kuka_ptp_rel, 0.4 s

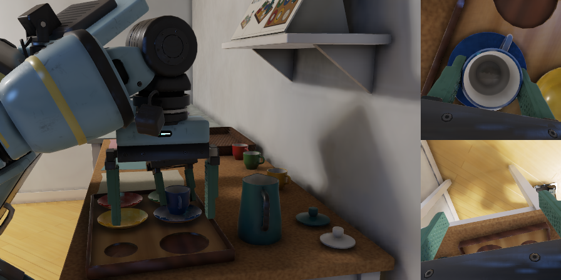R joints 154 88 -93 104 -82 115 -73, 392 -531 181, 0 0 -100, -100 0 0, 110. L joints 118 3 -81 97 77 -75 17, 453 -151 62, 10 -41 -90, -97 -24 0, 59. Torso joints 281. Base. Camera 352 -1037 378, 19 96 -20, 98 -20 0

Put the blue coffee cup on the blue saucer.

L: PTP_REL {A1 -0.36, A2 0.02, A3 -0.30, A4 0.11, A5 -0.41, A6 0.26, A7 0.09}
L: GRIP(54.2)
